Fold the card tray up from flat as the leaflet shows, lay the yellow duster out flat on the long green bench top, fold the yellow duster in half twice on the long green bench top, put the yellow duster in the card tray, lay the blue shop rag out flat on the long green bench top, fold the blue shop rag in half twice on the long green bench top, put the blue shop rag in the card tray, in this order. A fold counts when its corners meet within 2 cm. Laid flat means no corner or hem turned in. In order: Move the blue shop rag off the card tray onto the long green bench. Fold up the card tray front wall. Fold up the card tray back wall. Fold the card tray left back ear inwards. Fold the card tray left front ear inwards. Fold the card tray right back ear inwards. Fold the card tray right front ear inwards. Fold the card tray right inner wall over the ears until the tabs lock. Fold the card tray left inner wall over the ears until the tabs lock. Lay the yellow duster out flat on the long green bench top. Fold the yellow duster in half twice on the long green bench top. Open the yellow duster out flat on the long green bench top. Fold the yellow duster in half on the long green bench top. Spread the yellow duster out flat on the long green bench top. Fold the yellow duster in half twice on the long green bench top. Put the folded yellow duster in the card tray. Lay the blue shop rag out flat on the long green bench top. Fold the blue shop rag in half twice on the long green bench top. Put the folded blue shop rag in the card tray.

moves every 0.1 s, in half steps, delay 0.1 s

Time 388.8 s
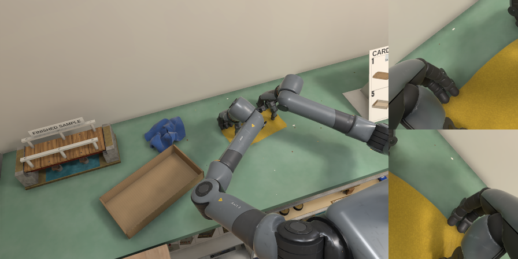C550 R562749475506599488447513584050t517514624i527579625m506580624r484580621e643711406 L523748453506599487539486409050t517486624i527420625m506420625r484420621e498700351

R494504510i500501500 L494504508
R495504511i500502500 L494504510
R496504509 L495504511i500498500m500499500
R496504509 L496504509
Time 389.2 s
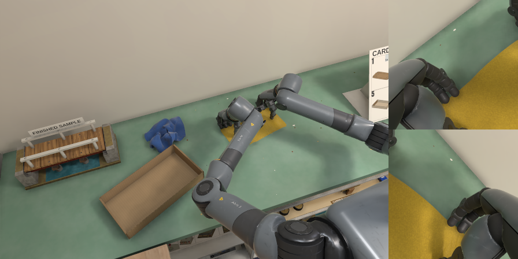C550 R561749476506599488447513584049t517514624i526579625m506580624r484580621e641710406 L522748454506599487539486409049t517486624i526421625m506421624r484420621e498700352

R494504510i500502500 L496504509
L494504508i500497500
R498504504
Ri500502501m500501501
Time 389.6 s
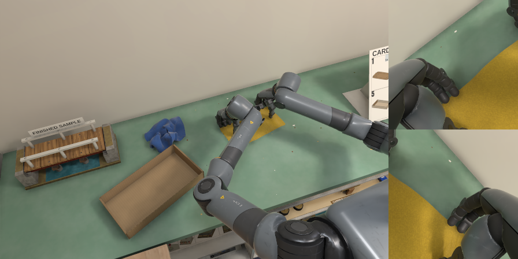C550 R560749478506599488447513584049t517514624i527579624m506580624r484580621e640709407 L521748456506599487539486409049t517486624i526421624m506420624r484420621e499700354

R499504502 Li500498501
Li500498501
R499500502i500502500 L500496500500502500500t500503500i501494501m500496501r500497500
R501494503500496500500 L500486500502506501500m500497500
R506482502502494501500i500502500m500501500 L502472501504512502500i500496500
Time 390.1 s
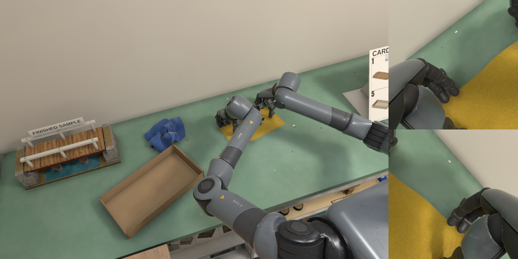C550 R560749478506599488447513584050t517514624i527580625m506580625r484580621e640709407 L521748456506599488539486409052t517487624i527418625m506419625r484419621e499699353

R509472499502492501500i500500499 L505458498506520502500i500501499
R514466497502490501500i500499500 L510458496506528500500i500502499
R519468497503490503500m500499500 L510472498504530500500
R521474496503488503500i500499500 L512484498503532499500i500501500
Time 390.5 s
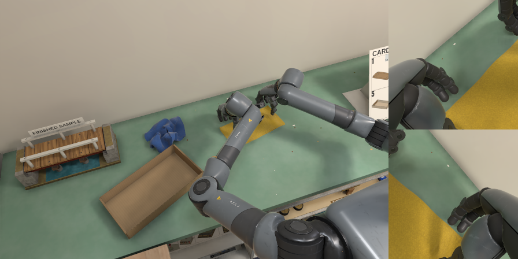C550 R562744478506599490442512581051t517514624i527581625m506581625r484580621e642708408 L522741456503600491525490404056t517489624i527416625m506417624r484417621e496697352

R526482495502488501500 L513488499503532499500
R528484494502488501500 L513488499503532499500
R530484491501486503500 L512486498503532499500
R532486491501486503500 L512486496504532500500
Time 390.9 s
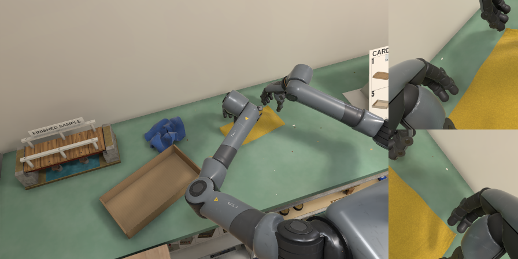C550 R567739477505600493435509575050t517514624i527580625m506580625r484580621e649709408 L524738456501600492502492400056t517489624i527417625m506417624r484417621e494696350

R531486493501488503500 L512486496504532502500e490484498
R531488493501488503500 L512488498502532501500
R531486493502486501500 L512486498503532499500
R531488493502486501500 L514490497503532499500
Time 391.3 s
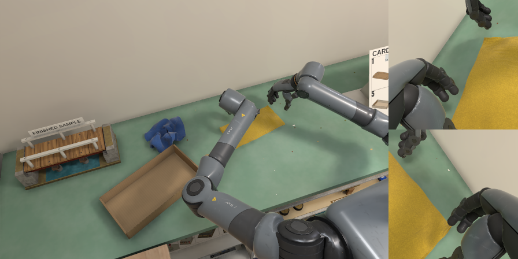C550 R574736476504600495428506569050t517514624i527580625m506580625r484580621e657709406 L527735455499600495477495403056t517489624i527417625m506417624r484417621e492693350

R531486493501488503500 L515492500503532499500
R532488491501488503500 L518496503501532498500
R533490494501486503500 L520498504501532498500
R533492494502486501500 L522500505501532498500
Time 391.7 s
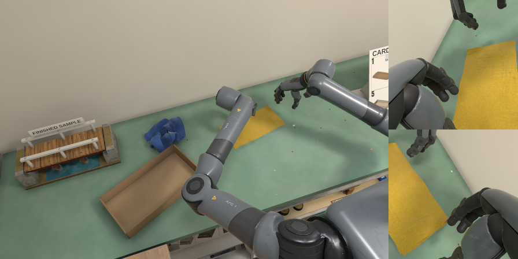C550 R581733474503600497421504561050t517514624i527580625m506580625r484580621e663709405 L530734456499600497455496411056t517489624i527417625m506417624r484417621e492692351

R531492493502486501500 L521502507503532499500
R531492493499486502500 L521500507503532499500
R532494491499486502500 L522500505501532498500
R534496492499486502500 L522502505501532498500
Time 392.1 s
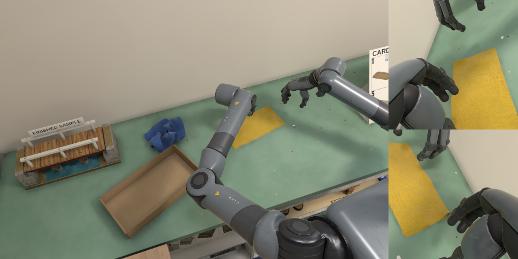C550 R587732473502600498415503552050t517514624i527580625m506580625r484580621e670708403 L534734457499600498434498425056t517489624i527417625m506417624r484417621e496691355

R532496491499484502500 L524502505501532498500
R531494493502486501500 L521502507500530500500
R529496493502488501500 L519502506500528500500
R524496495499490502500 L516500504503524499500
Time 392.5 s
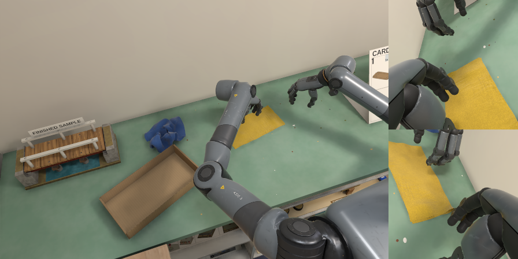C550 R594731471501600499410501543050t517514624i527580625m506580625r484580621e675707401 L539734459500600499418499442056t517489624i527417625m506417624r484417621e501689360

R518498494499492502500 L512500503503518499500
R510498498500494500500 L506502500500510500500
L504500500
R502500501
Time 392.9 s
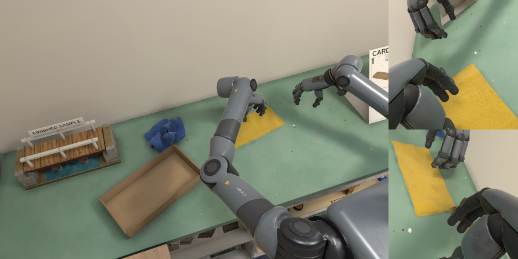C550 R598730470500600500407500537050t517514624i527580625m506580625r484580621e678707399 L542734459500600500411500454056t517489624i527417625m506417624r484417621e505688363

L500500500500500500500
hold
hold
L500506500
L500516500
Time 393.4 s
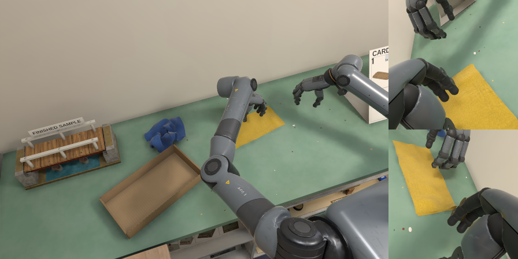C550 R598730470500600499407500537050t517514624i527580625m506580625r484580621e678707399 L542735459500600500411500455056t517489624i527417625m506417624r484417621e505688364

L500526500
L501530503
L501532503
L504532502501500498500
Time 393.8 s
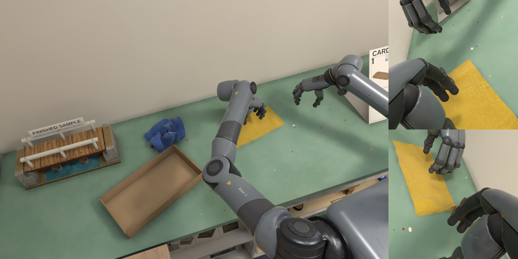C550 R598730470500600499407500537050t517514624i527580625m506580625r484580621e678707399 L542740460500600499411500455056t517489624i527417625m506417624r484417621e507690364

L502532501
L502528501
L502520501
L502514501
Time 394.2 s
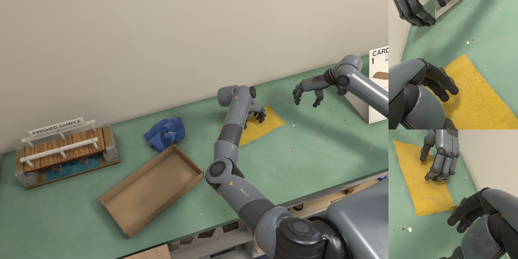C550 R598730470500600499407500537050t517514624i527580625m506580625r484580621e678707399 L543747460501600500411501455056t517489624i527417625m506417624r484417621e509693364

hold
L500502500
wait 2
L500500500
L500506500
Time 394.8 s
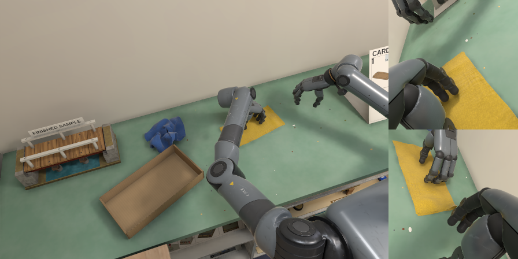C550 R598730470500600499407500537050t517514624i527580625m506580625r484580621e678707399 L543748460501600500411501455056t517489624i527417625m506417624r484417621e510693364

L500512500
L500516500
L500514500
hold
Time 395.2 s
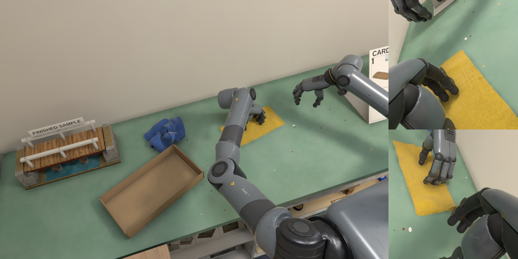C550 R598730470500600499407500537050t517514624i527580625m506580625r484580621e678707399 L543750460501600500411500454056t517490623i527417625m506417624r484417621e510694364

Lt500499500
L498512499
L498510499
hold
hold
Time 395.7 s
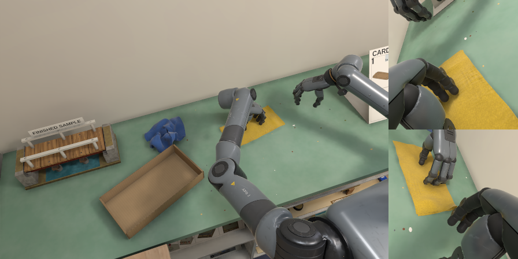C550 R598730470500600499407500537050t517514624i527580625m506580625r484580621e678707399 L543750460500600500411500454056t517490623i527417625m506417624r484417621e511694365

Lt500494500i500505500m500505500r500505500
hold
Lr500505500
Lt500495500i500505500m500505500r500505500
Lt500495500i500505500r500505500
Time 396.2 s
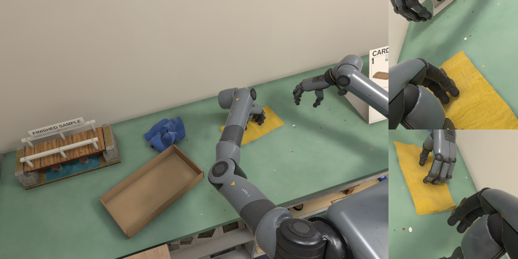C550 R598730470500600499407500537050t517514624i527580625m506580625r484580621e678707399 L543750460500600500411500454050t517488623i526421625m506422624r485422621e511694365

L498508499m500504500r500505500
Lt500495500i500505500m500504500r500505500
L498510499t501495500i500505500m500504500r500505500
Li500505500m500504500r500505500
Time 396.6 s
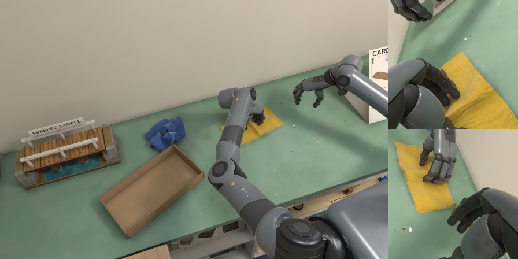C550 R598730470500600499407500537050t517514624i527580625m506580625r484580621e678707399 L543750460500600500411500455042t516485623i526426625m506427624r485428621e511694365

Lt500495500i500505500m500504500r500505500
Lt500495500i500505500m500504500r500506500
Lt500495500i500505500m500504500r500506500
L498508499t501494500i500505500m500504500r500506500
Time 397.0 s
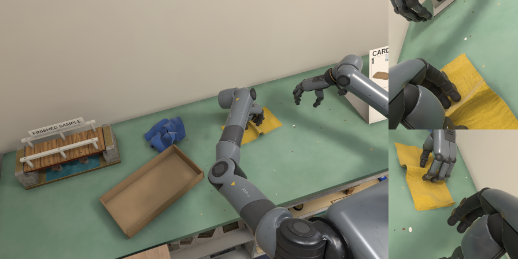C550 R598730470500600499407500537050t517514624i527580625m506580625r484580621e678707399 L543750460500600500411500455034t516482623i525432625m506432624r486435621e511694365

Li500505500m500504500r501506500
L498510499t501494500i500505500m500504500r501506500
Lt500494500i500505500m500504500r501506500
Lt500494500i499505500m500504500r501506500
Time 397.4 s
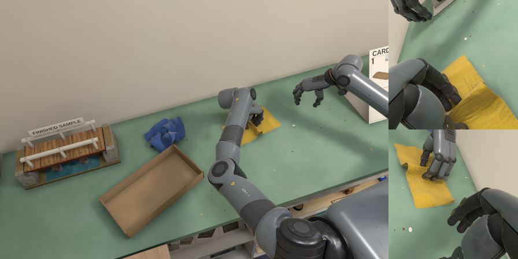C550 R598730470500600499407500537050t517514624i527580625m506580625r484580621e678707399 L543749460500600500411500455025t517478624i525437625m506436624r486442621e511694365

Lt500493500i499506500m500504501r501506500
Lt501493500i499506500m500504501r501506499
L498508499t501493500i499506500m500505500r501506499
Lt501493500i499507500m500506500
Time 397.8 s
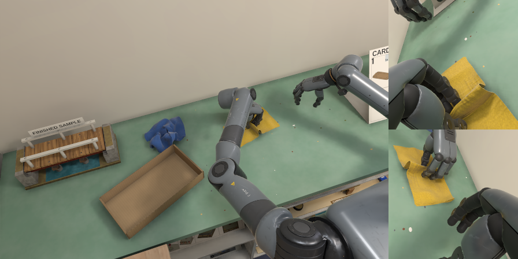C550 R598730470500600499407500537050t517514624i527580625m506580625r484580621e678707399 L543749460501600500411501455014t516472624i524443625m506441625r487449621e511694365

L498510499t500493499i499507499m500506499
Lt500493500i499507499m500506500
Lt500493500m500506500
Lt500498500m500505500
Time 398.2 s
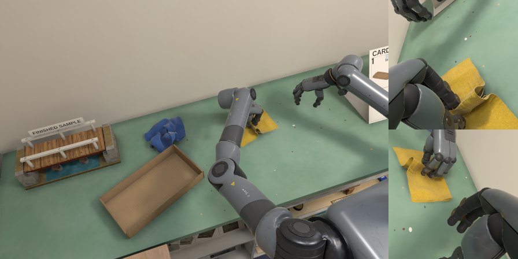C550 R598730470500600499407500537050t517514624i527580625m506580625r484580621e678707399 L543749460501600500411501454003t516468624i524449625m506448625r487452621e510694365

Lt501492498i500504499m500503499
Lt502485496i499507498m500504498
Lt502479494i499510496m500505497
Lt503479493
hold
Lm500506497
L500498500
L498494499
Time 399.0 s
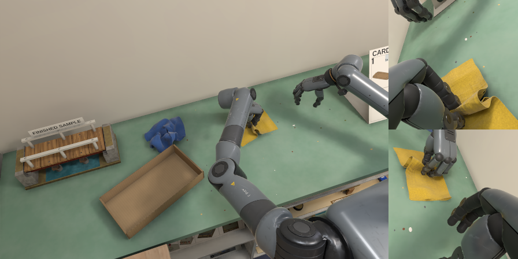C550 R598730470500600499407500537050t517514624i527580625m506580625r484580621e678707399 L543749460501600500411501455000t516466624i524451624m506450625r487452621e511694365

L496486498
L498474499
L500464500
L501460498
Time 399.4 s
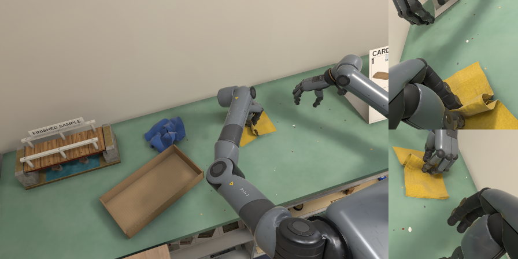C550 R598730470500600499407500537050t517514624i527580625m506580625r484580621e678707399 L543746460501600500411500454000t516465624i524451624m506451625r487452621e509693364

L501460498499500502500
L500462500
L502462501
L500462500
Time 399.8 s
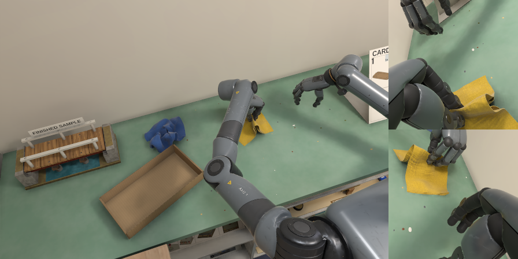C550 R598730470500600499407500537050t517514624i527580625m506580625r484580621e678707399 L543738460500600500411500454000t516465624i524451624m506451625r487452621e507690364

L500462500
L500464500
L500464500
L500462500
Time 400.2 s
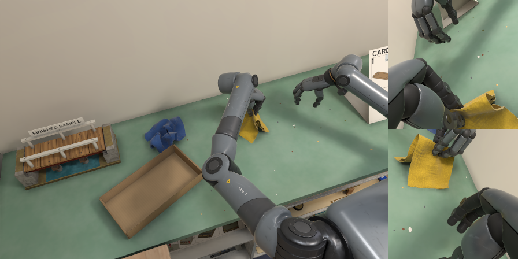C550 R598730470500600499407500537050t517514624i527580625m506580625r484580621e678707399 L543730460500600500411500454000t516465624i524451624m506451625r487452621e506687365

L501464498
L501468498499498502500
L498472499
L498478499
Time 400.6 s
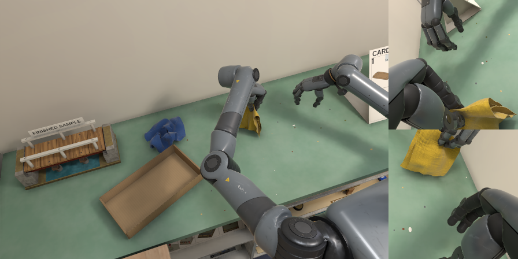C550 R598730470500600499407500537050t517514624i527580625m506580625r484580621e678707399 L543722460499600499411499454000t516465624i524451624m506451625r487452621e505684365

L500488500
hold
hold
hold
